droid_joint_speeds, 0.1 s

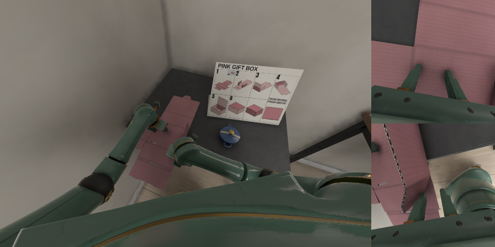R joints 15 13 -58 114 48 -116 131, 307 -12 882, 25 15 -96, -50 -83 -25, 30. L joints 30 2 -34 78 47 -97 28, 501 52 867, 25 -18 -95, -57 -82 0, 50. Torso joints 435. Base. Camera 106 -14 1461, 56 -11 -82, -19 -98 0

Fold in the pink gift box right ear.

[0.04, -0.04, 0.07, -0.09, 0.14, -0.04, -0.03, 0.66, 0.00, 0.00, 0.00, 0.00, 0.00, 0.00, 0.00, 0.54, 0.000, 0.000, 0.000, 0.00]
